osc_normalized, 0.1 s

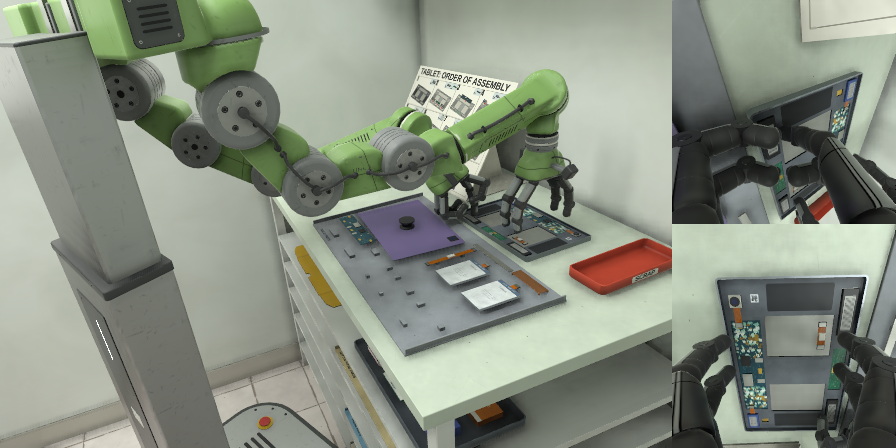R 594 -428 44, 0 0 -100, -93 38 0, 107, tips 19 -61 147, 18 62 147, -18 62 147, -18 -62 147. L 587 -280 19, 38 -37 -85, 73 -44 52, 0, tips 0 0 147, 18 -11 108, -18 -11 108, -18 11 109. Base. Camera -306 -848 540, 58 68 -45, 72 -68 -12

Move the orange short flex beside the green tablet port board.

[0.037, 0.019, -0.002, 0.000, 0.000, 0.000, -0.47, 0.000, 0.006, -0.001, 0.000, -0.022, 0.000, 0.000, -0.022, 0.000, 0.000, 0.022, 0.000, 0.000, 0.000, 0.000, 0.000, 0.000, 0.000, 1.00, 0.000, 0.000, 0.000, 0.000, 0.000, 0.000, 0.000, 0.000, 0.000, 0.000, 0.000, 0.000, 0.000, 0.000, 0.000]
